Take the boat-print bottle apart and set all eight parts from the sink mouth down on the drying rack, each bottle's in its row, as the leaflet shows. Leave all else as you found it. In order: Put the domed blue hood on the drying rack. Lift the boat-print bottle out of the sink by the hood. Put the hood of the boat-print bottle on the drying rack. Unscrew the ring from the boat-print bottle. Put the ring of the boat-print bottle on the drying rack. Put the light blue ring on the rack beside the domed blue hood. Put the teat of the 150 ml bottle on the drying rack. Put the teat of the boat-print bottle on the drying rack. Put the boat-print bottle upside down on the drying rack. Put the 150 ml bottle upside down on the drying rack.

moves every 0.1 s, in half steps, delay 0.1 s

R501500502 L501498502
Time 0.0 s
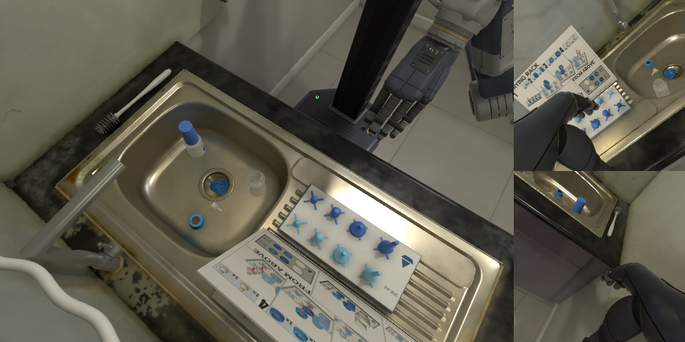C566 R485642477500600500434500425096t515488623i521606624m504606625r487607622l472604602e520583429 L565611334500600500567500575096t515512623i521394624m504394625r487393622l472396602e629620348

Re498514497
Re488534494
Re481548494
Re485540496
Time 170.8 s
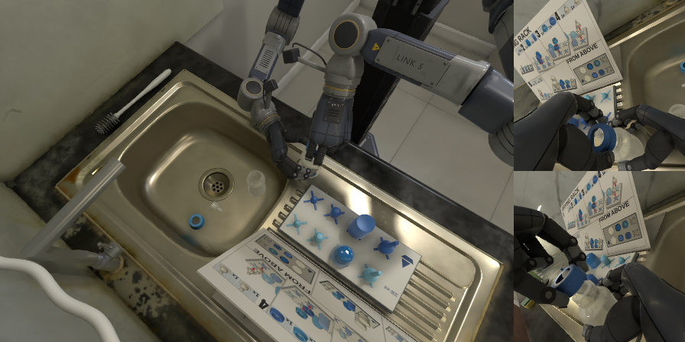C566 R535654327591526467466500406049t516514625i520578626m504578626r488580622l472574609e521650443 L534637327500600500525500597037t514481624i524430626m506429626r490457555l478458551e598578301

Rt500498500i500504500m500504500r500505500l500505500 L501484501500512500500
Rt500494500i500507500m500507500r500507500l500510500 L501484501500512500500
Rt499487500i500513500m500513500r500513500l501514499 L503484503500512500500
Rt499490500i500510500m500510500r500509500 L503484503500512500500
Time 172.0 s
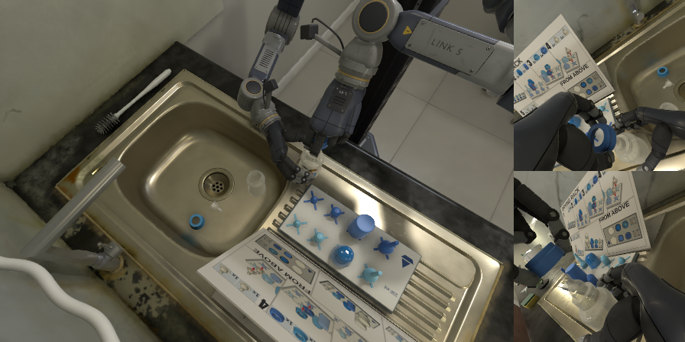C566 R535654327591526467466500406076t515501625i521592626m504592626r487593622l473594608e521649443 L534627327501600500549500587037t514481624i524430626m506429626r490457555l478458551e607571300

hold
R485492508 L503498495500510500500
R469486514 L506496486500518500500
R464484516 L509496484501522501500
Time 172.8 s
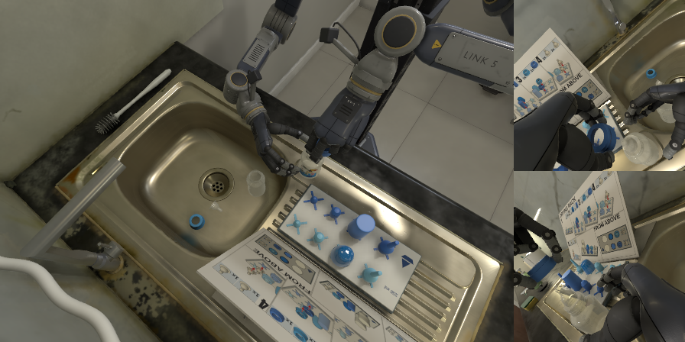C566 R525649331591526467466500406076t515501625i521592626m504592626r487593622l473593608e518649444 L536626322500600500567500574037t514481624i524430626m506429626r490457555l478458551e619572298

R451476498492488531500 L514510474500522500500t502486498
R448472495492484536500 L514512471500522500500
R448474495492484536500 L515512468500522500500
R451474496491484538500 L514514471501522501500
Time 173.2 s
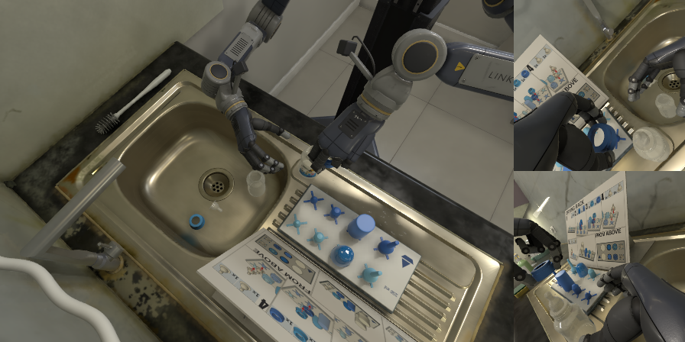C566 R515646331587541473474490404076t515501625i521592626m504592626r487593622l473593608e507644440 L538628317500600500577500563037t515481625i524429626m506429626r490457555l478458551e630575299

R451472496491484538500 L514514471501522501500e549508510
R451472496491486538500 L514512471499522501500t501485497i499507498
R449476494491486538500 L514512471499522501500t501486498
R451484490492484539500e453450475 L513514475500522500500t501485497
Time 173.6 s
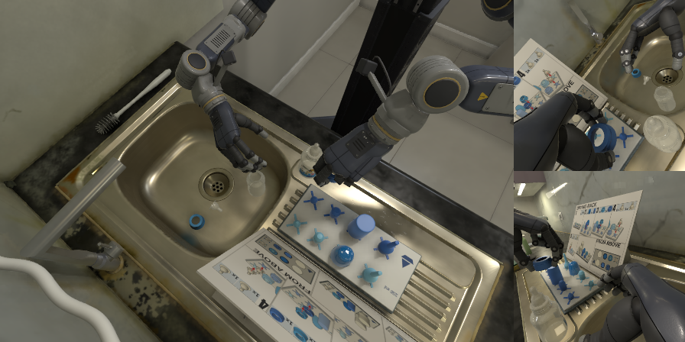C566 R502641330573565479492478403076t515501625i521592626m504592626r487593622l473593608e494636435 L542631309500600500588500548037t515481625i524430625m506429626r490457555l478458551e640577301

R453492483490482543500e456450472 L510514478499520499500
R454498482489482545500 L507514481499520499500
R454500482490482543500 L507516481500520497500t501486497i499506499m500507498
R454498482490482546500 L510514481500518497500
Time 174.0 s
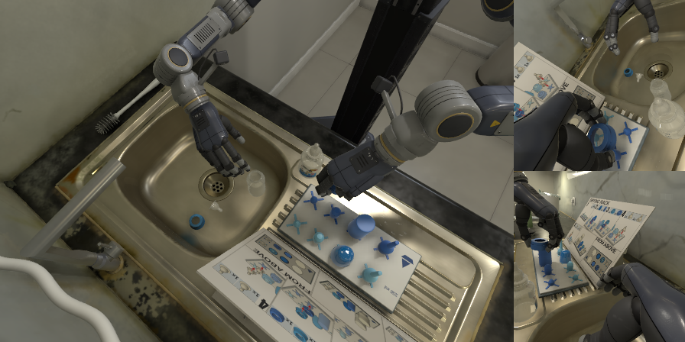C566 R492640326554582482511472405076t515501625i521592626m504592626r487593622l473593608e486626430 L543634305501600500594499535037t515481625i524430625m506429626r490457555l478458551e646579303

R454498482490482546500 L510514481499518499500
R456498483489482545500 L510516481500520500500
R456498483489482545500 L508516482500520500500
R456500483489482545500 L508514482499518499500i499507499m500508498
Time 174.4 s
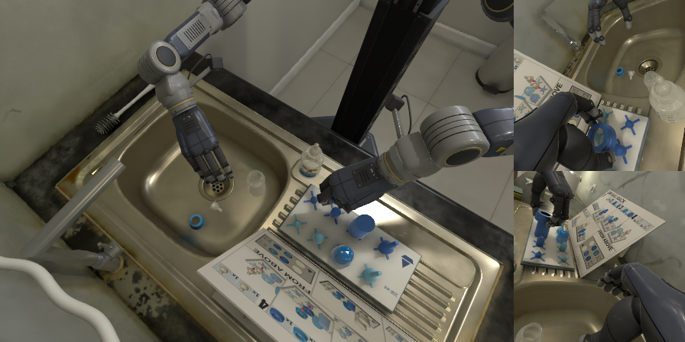C566 R479640321523595481537473411076t515501625i521592626m504592626r487593622l473593608e481618424 L545639299502600500598498519037t515481624i524429625m506429626r490457555l478458551e648581304

R456502483490484543500 L508514482499518499500t500487498m500507498
R463508482490484543500e491478487 L505520490e496508501
R470514481490484543500 L503526500500504500500
R473516481490482543500 L503526503i500506499
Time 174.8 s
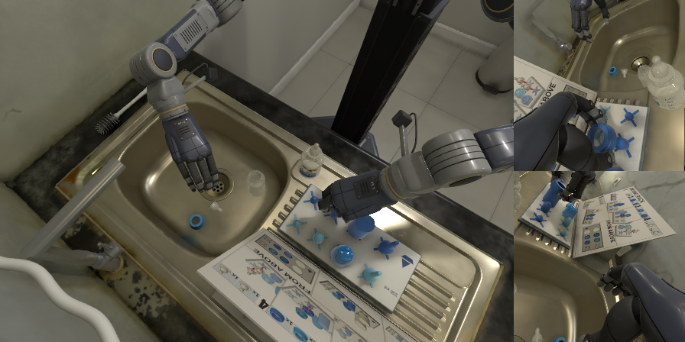C566 R469642316494597475555482419076t515501625i521592626m504592626r487593622l473593608e479613421 L547643296503600499600497509037t515481624i524430626m506429626r490457555l478458551e649584304

R471518480490482541500 L503526503
R473518479490484541500 L501528501
R476516482491486538500 L500526503
R485510492494490524500 L500516503499500499500
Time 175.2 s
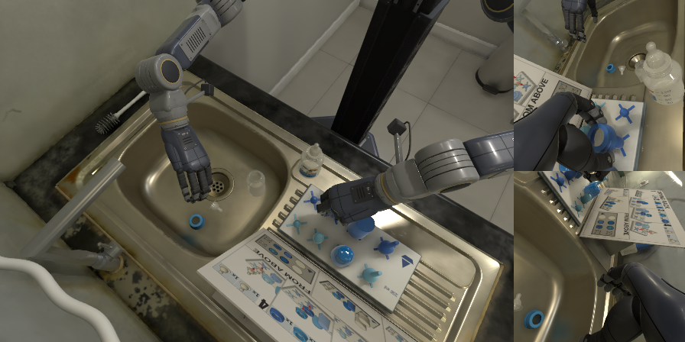C566 R462646311469589466569496428076t515501625i521592626m504592626r487593622l473593608e479612418 L547649296503600499600497509037t515481624i524430626m506429626r490457555l478458551e649588305

R494502500
R500498503499500501500
hold
hold
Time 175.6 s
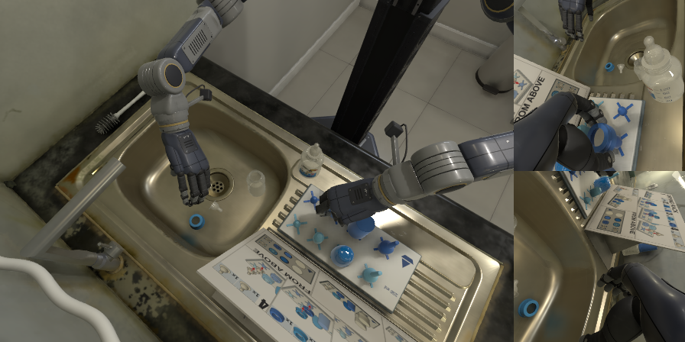C566 R460646310463586463571500430076t515501625i521592626m504592626r487593622l473593608e480612418 L547651296504600499600497509037t515481624i524430626m506429626r490457555l478458551e648589305

hold
L501502501
L501508501
L500510503
L500510503
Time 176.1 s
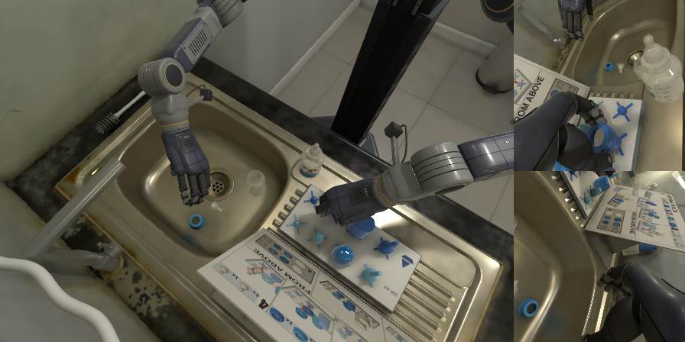C566 R460646310464586463571500429076t515501625i521592626m504592626r487593622l473593608e480613418 L547651296504600499600497509037t515481624i524430626m506429626r490457555l478458551e648589305

L500510503
L500510503
L500510503
L501508501
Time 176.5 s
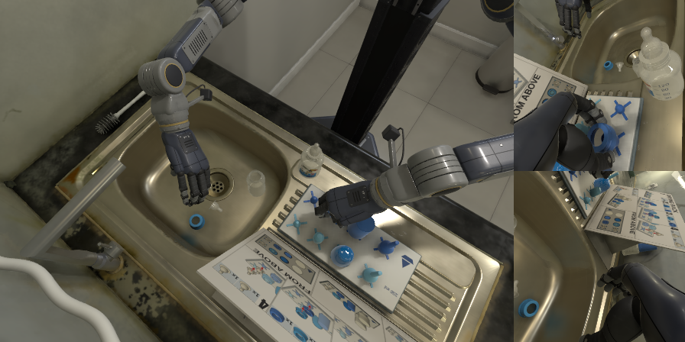C566 R460646310464586463571500429076t515501625i521592626m504592626r487593622l473593608e480613418 L547654296504600499600496509037t515481624i524430626m506429626r490457555l478458551e648591305

L501508501
L501508501
L501508504
L501508504e496500498
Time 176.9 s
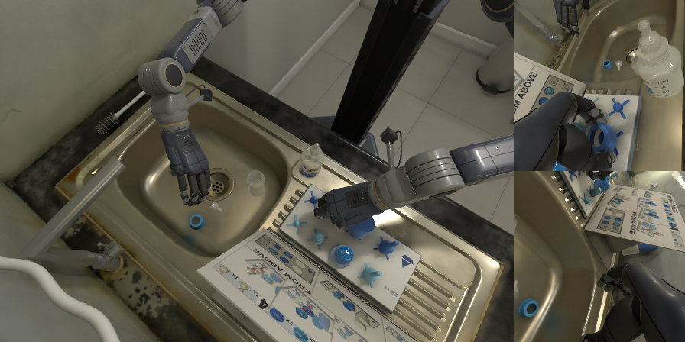C566 R460646310464586463571500429076t515501625i521592626m504592626r487593622l473593608e480613418 L547656296504600499600497509037t515481624i524430626m506429626r490457555l478458551e648592305

L500508503e496500498
L500508503e496500498
L500508503e497506500
L501508501e497506500
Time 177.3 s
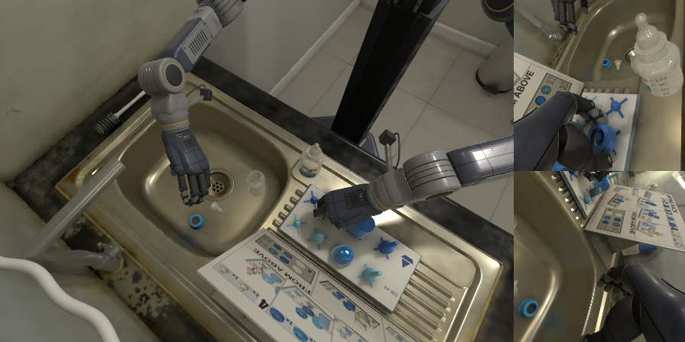C566 R460646310464586463571500429076t515501625i521592626m504592626r487593622l473593608e480612418 L547658296504600499600497509037t515481624i524430626m506429626r490457555l478458551e647592305

L501508501t502486498
L501508501
L500508503
L501498501t501485497
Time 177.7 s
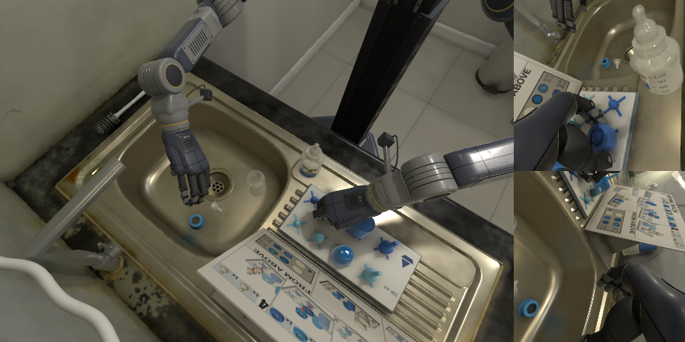C566 R461646310464586463571500429076t515501625i521592626m504592626r487593622l473593608e480612418 L547660296503600499600497509037t515481625i524430626m506429626r490457555l478458551e647593305

Lt501484497i499506499m500507498
hold
hold
hold
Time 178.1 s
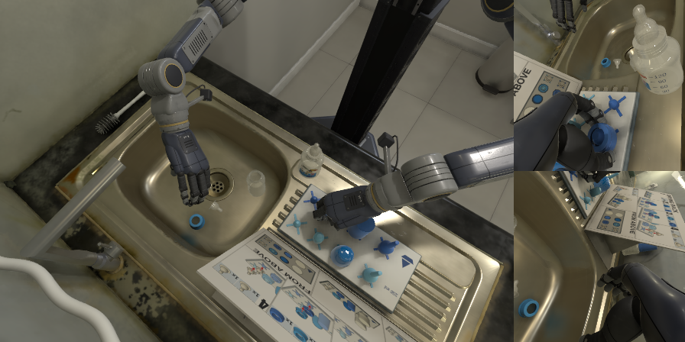C566 R460646310464586463571500429076t515501625i521592626m504592626r487593622l473593608e480612418 L547660296503600499600497509037t515481624i524430626m506429626r490457555l478458551e647593305

hold
Lt501489498i499505499m500506498
Lt500497500i500501500m500502500
Lt500501500i500499500m500499500
Lt500502500i500497500m500498500
Lt500503500i500496500m500496500
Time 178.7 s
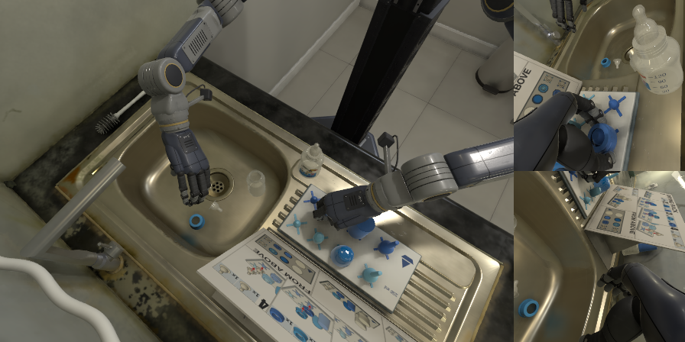C566 R460646310464586463571500429076t515501625i521592626m504592626r487593622l473593608e480612418 L547660296504600499600497509040t515483625i524429626m507428626r490457555l478458551e647593305

Lt500504500i500495500m500495500r500500501
Lt500504500i500491500m500493500r500501502l500501501
Lt500501499i499491499m500495499r500502506l501502505
Li499493499r500501504l500502504
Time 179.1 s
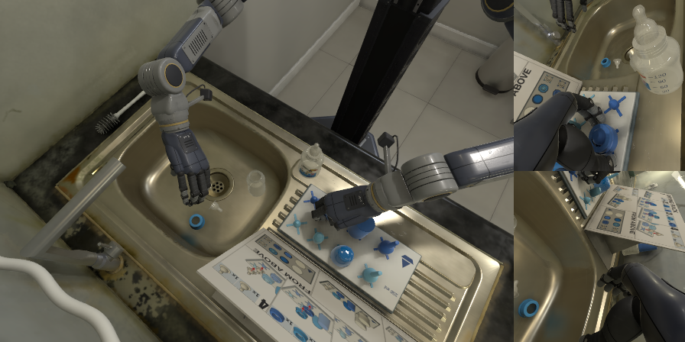C566 R460646310464586463571500429076t515501625i521592626m504592626r487593622l473593608e480612418 L547660296504600499600497509049t515487625i524423626m507423626r490457556l478458551e647593305

Lt500499500i500499500r500501506l501501506
Li500502500r500501505
Li500503500l501501504
Ll500500502
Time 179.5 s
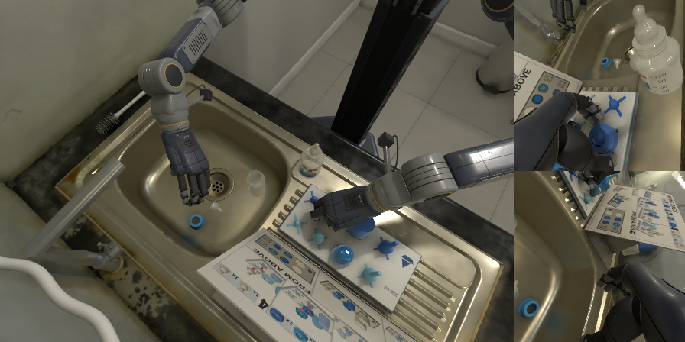C566 R460646310464586463571500429076t515501625i521592626m504592626r487593622l473593608e480612418 L547660296504600499600497509052t515486624i524419625m507420625r490460564l479461558e647593305

Lr500500501l500500501
hold
L500496503
L500486503
L501476501
L501472501
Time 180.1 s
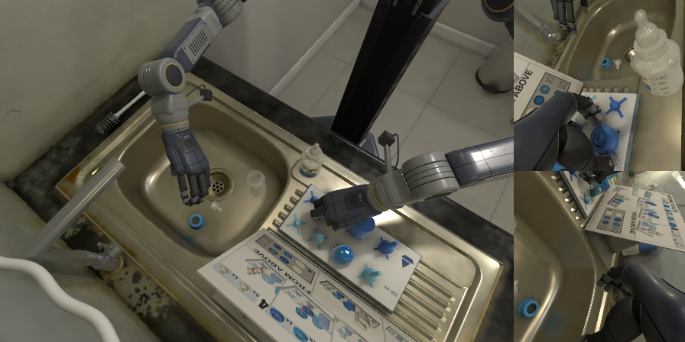C566 R460646310464586463571500429076t515501625i521592626m504592626r487593622l473593608e480612418 L547658296504600499600497509052t515486624i524420625m507420625r490460566l479461560e647593305

L500468503
L500460503
L500452503e498472494
L500450503e498468494
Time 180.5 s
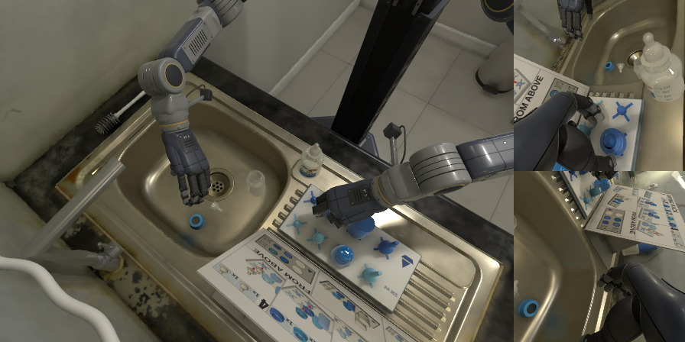C566 R460646310464586463571500429076t515501625i521592626m504592626r487593622l473593608e480612418 L546650296503600499600497509052t515486624i524420625m507420625r490460566l479461560e648590305

L498448504
L500448506
L505446506
L525440507501500501500
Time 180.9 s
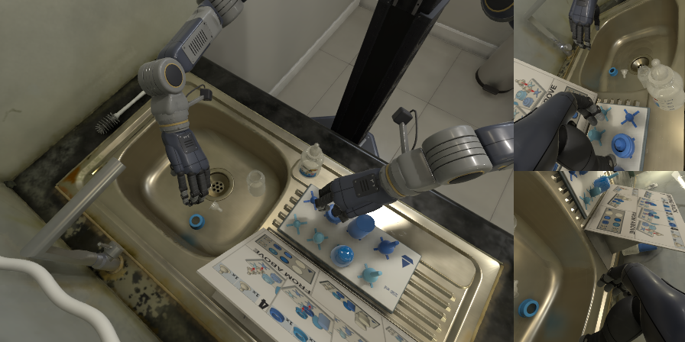C566 R460646310464586463571500429076t515501625i521592626m504592626r487593622l473593608e480612418 L546639297503600499600497509052t515486624i524420625m507420625r490460566l479461560e648583304

Re502500496 L545434508501502501500e543472518
L556432509501502501500e550472523
Re502500496 L558430508501502501500e548476527
L558430508501502501500e548480530
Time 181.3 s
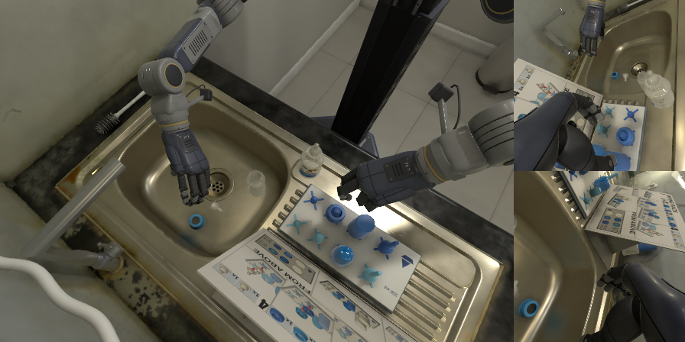C566 R460646310464586463571500430076t515501625i521592626m504592626r487593622l473593608e480613418 L554627298502600499600498508052t515486624i524420625m507420625r490460566l479461560e657578308

L556430509501502501500e543478531
L555430508
L555430508501502501500
L556430509
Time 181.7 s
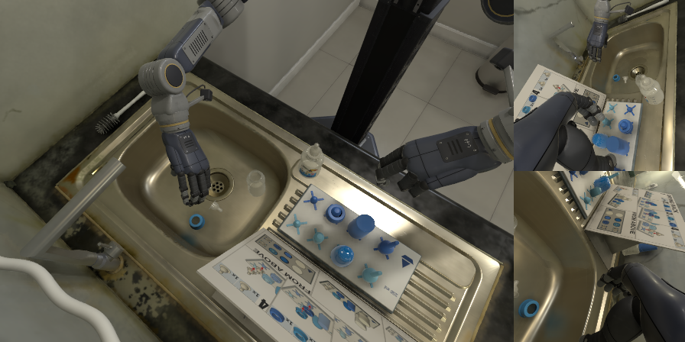C566 R461647310464586463571500429076t515501625i521592626m504592626r487593622l473593608e480613418 L567612299501600499600499507052t515486624i524420625m507420625r490460566l479461560e667573315

L552436510e527482527
L529462506501502499500e516484515
L508488503
hold
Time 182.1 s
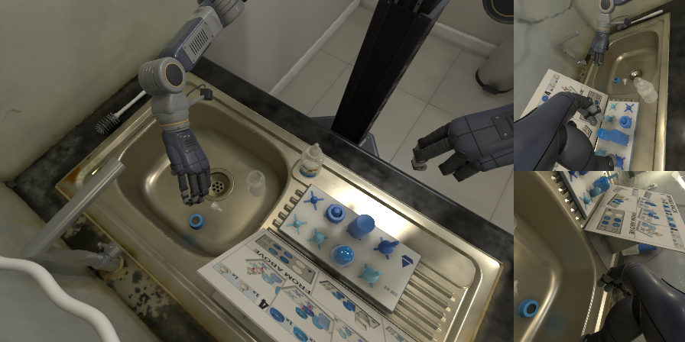C566 R461646310463585463571500430076t515501625i521592626m504592626r487593622l473593608e480613418 L577599300500600500600500506052t515486624i524420625m507420625r490460566l479461560e674570321

hold
L500498503
hold
hold
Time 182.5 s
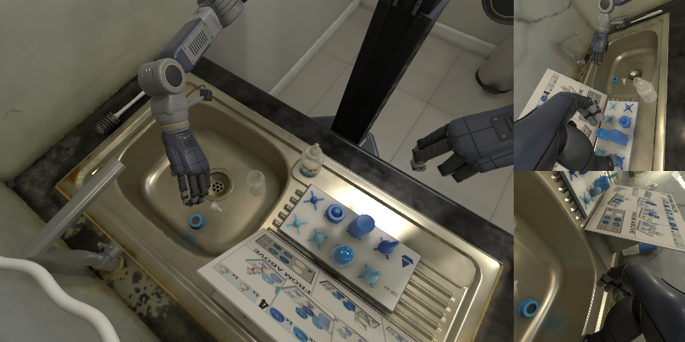C566 R461646310464586463571500429076t515501625i521592626m504592626r487593622l473593608e480613418 L576599300500600500600500505052t515486624i524420625m507420625r490460566l479461560e673570321

L501498504
hold
L500498503
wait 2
Ri499501500m500498499
Rt500496500i498505500m500484495r500491499l500499501
Rt500492499i496509499m501461479r501466488l502478503
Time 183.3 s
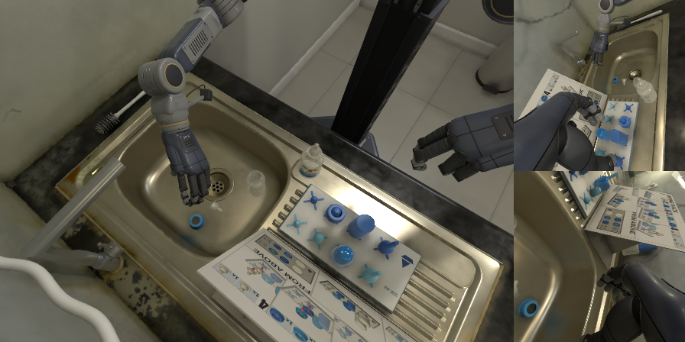C566 R461646310464586463571500429076t515501625i521592626m504592625r487593622l473593608e480613418 L576599300500600500600500505052t515486624i524420625m507420625r490460566l479461560e673570321

Rt500489499i495511498m502458461r502450465l506452489
Rt500490499m502472460r502461452l507449462
Rr501485462l503472452
Rr501497482
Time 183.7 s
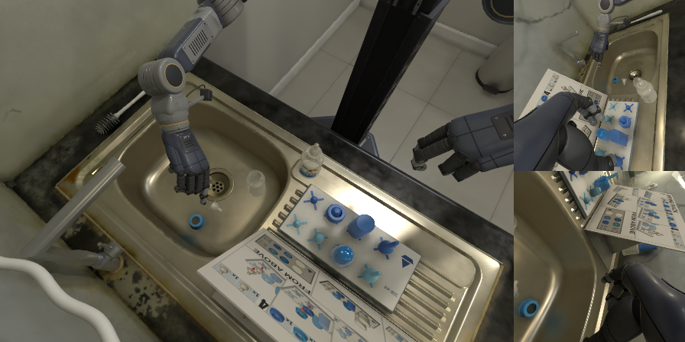C566 R461646310464586463571500429071t515489623i516605624m506546587r489542587l478543594e480613418 L576599300500600500600500505052t515486624i524420625m507420625r490460566l479461560e673570321

Rm500499494r501500496l500502488
Rr500500498l501500498
R500504503m500500497r500500498l501500498 L500502503
R500514503r500500498e499514499 L500514503e499518499
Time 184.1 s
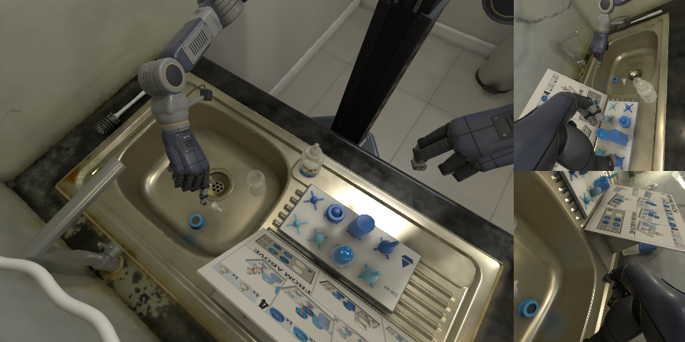C566 R461646310464586463571500429072t515488623i515605624m506543575r490540569l479538562e480613418 L576599300500600500600500505052t515486624i524420625m507420625r490460566l479461560e673570321

R501530501r500500498e499530499 L501530504e499534499
R500542503l500501499e500542497 L500542503e499544499
R500550503e503546497 L500550503e499550499
R503552503r500500499e503548497 L500552503e499552499
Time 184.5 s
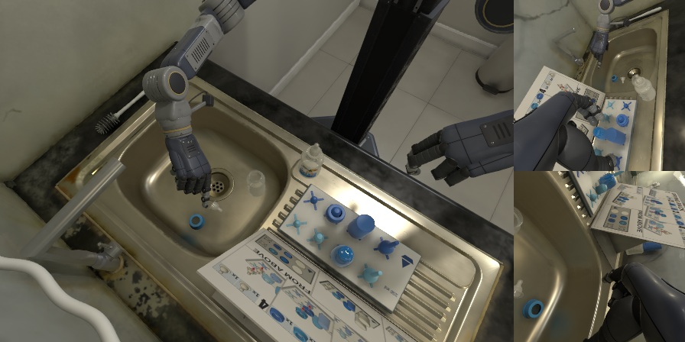C566 R460653310463586463571500429072t515488623i515605624m506543574r490540567l479538560e480618418 L576606300500600500600500505052t515486624i524420625m507420625r490460566l479461560e673576321

R503548503e503544497 L501548501e499546499
R500538503e500538497 L501538501e499538499
R500536503e500538497 L501536504e499538499
R500536503e500540497 L500536503e499540499
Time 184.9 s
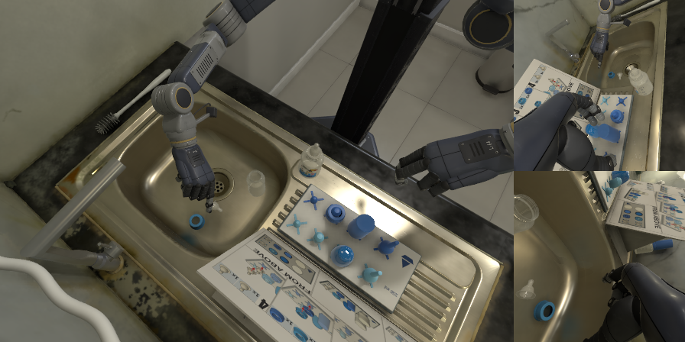C566 R461663310463586463571500429072t515487623i515605624m506543574r490540566l479539559e480628418 L576616300500600500600500505052t515486624i524420625m507420625r490460566l479461560e674586321

R501540501e500542497 L500540503e499544499
R501538501e500540497 L500538503e497542497
R500528503e497534497 L500528503e497534497
R500510503e497518497 L500512503
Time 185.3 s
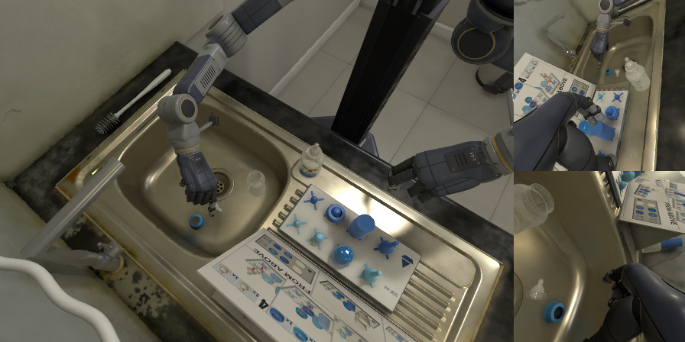C566 R461671310464586463571500429072t515487623i515605624m506543574r490540566l479539559e480637418 L576624301500600500600500505052t515486624i524420625m507420625r490460566l479461560e673595321

hold
hold
hold
hold
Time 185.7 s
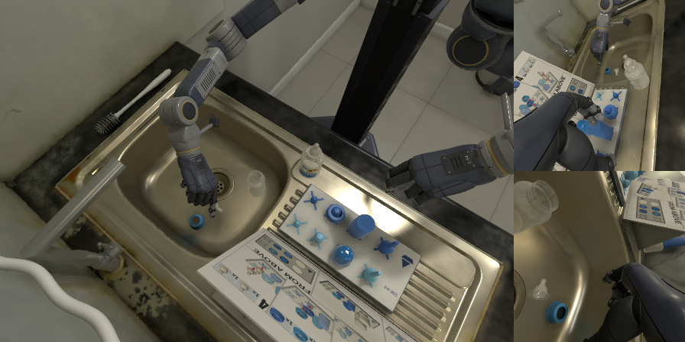C566 R460674310463586463571500429072t515487623i515605624m506543574r490540566l479539559e480640418 L576627301500600500600500505052t515486624i524420625m507420625r490460566l479461560e673597321

R497516500t501507502i500498501
R495532497t500516502i499490502
R493538495t500515501i500489501
R492536494t500511500i500487501
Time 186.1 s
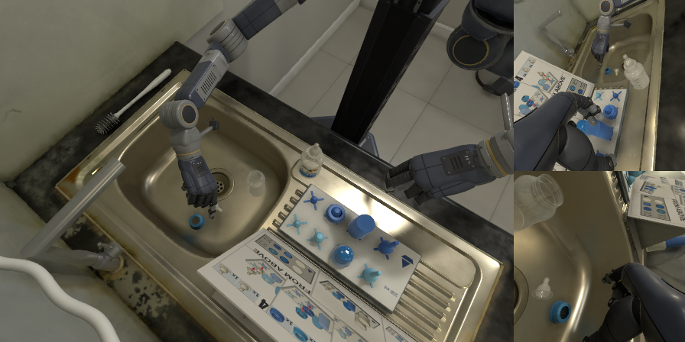C566 R460677310464586463571500429062t515495625i515601625m506543574r490540566l479539559e481641417 L576627301500600500600500505052t515486624i524420625m507420625r490460566l479461560e673597321

R492534494t500509500i500489500
R493534495t500505500i500490500
R493534495t500505500i500497500
R492534494t500499500i500501500
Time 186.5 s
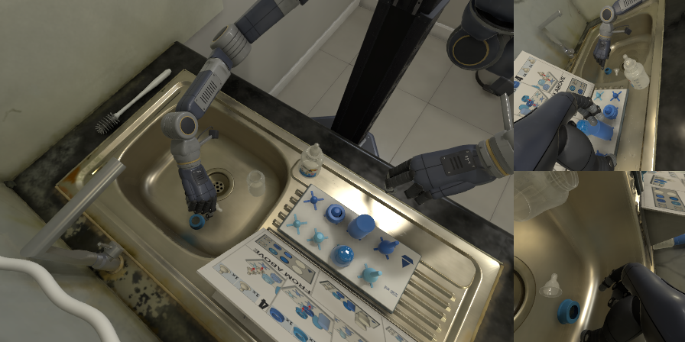C566 R458685308464586463571500430041t515509625i515585626m506543574r490540566l479539559e483643415 L576627301500600500600500505052t515486624i524420625m507420625r490460566l479461560e673597321

R492536494t500505500i500495500m500500499r500500499
R490534495t500501500i500498500m499500500r500501500
R495528497t500506500i500494500m500500499r500500499
R496520498t501516498i501484498m500500497r500500497l500500498
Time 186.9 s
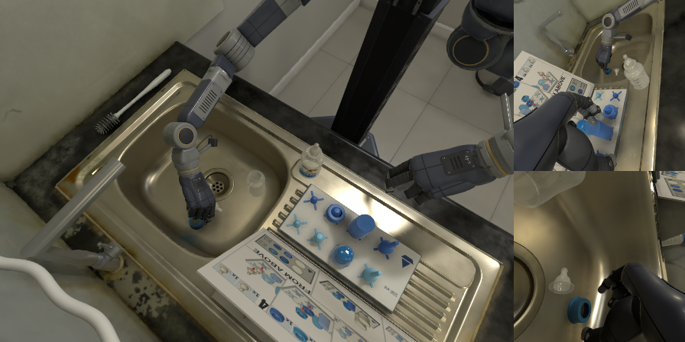C566 R456693306464586463571500429036t515512625i515582626m506544574r490540566l479539559e486643411 L576627301500600500600500505052t515486624i524420625m507420625r490460566l479461560e673597321

R495516497t500503499i500496499m501500500r499500500l499500500
R495516497t500494500i500506500m500500502r500500501l500500501
R496516496
R495516497
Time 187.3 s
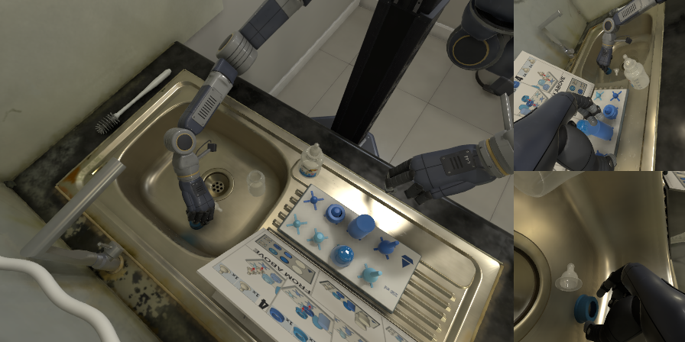C566 R455698305464586463571500430028t515517624i515577625m507543573r490540565l478539559e487643408 L576627301500600500600500505052t515486624i524420625m507420625r490460566l479461560e673597321

R495516497
R495514497
R499508499
hold
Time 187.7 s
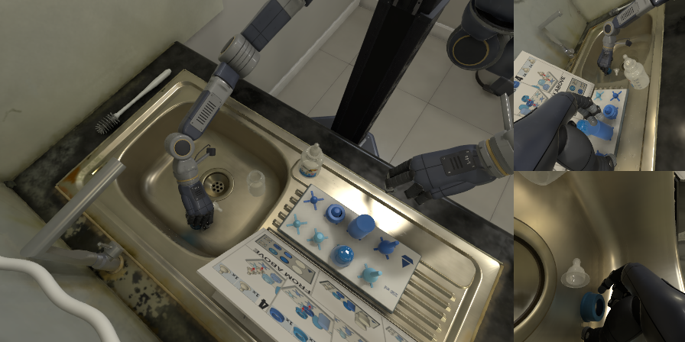C566 R453702303464586463571500430036t515511625i515582625m506544575r490540566l479539560e489642403 L576627301500600500600500505052t515486624i524420625m507420625r490460566l479461560e673597321

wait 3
R501498504
hold
hold
R501498504t500506500i500495500
hold
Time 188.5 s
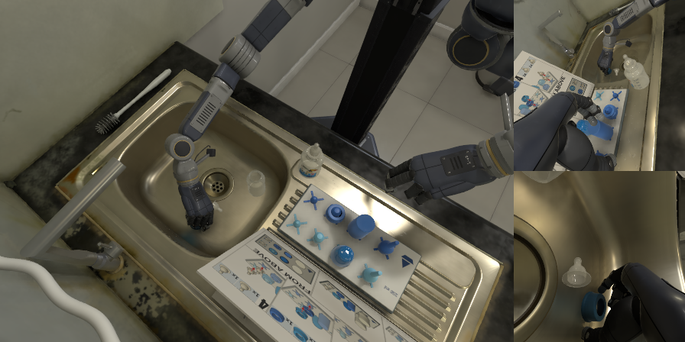C566 R453702303463586463571500430036t515511625i515582625m506544575r490540566l479539560e489642403 L576627301500600500600500505052t515486624i524420625m507420625r490460566l479461560e673598321

Rt500506500i500495500
Rt500504500i500495500
Rt500504500i500495500
Rt500504500i500495500
